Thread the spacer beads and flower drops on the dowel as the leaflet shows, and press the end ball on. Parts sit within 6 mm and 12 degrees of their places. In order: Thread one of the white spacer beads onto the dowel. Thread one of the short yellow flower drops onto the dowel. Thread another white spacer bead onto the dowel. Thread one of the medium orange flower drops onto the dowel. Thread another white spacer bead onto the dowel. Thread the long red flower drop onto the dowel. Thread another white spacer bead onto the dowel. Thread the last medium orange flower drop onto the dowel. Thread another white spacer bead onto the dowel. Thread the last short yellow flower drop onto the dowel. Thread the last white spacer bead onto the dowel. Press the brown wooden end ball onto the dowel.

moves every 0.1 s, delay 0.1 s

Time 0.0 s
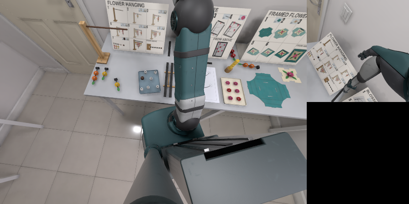C569 R498546424500600500478500598096t515488623i521606624m504606625e526537321

hold
R500499500
R500495500e500495500
R500491500e500490499
R500486500e500485499
R501483500e500482500
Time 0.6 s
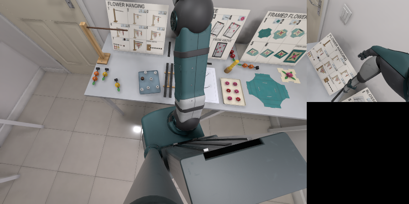C569 R498546424499600500478500598096t515488623i521606624m504606625e526536321

R500479500e500481501
R500475500e499483504
R500474500e499483505
R500478500e500481502
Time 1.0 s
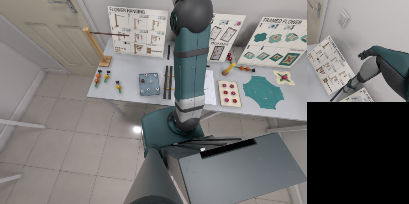C569 R498545424499600500478500598096t515488623i521606624m504606625e526538322

R500479500e500480500
R500479500e500480500
R500479500e500479500
R500480500e500478499
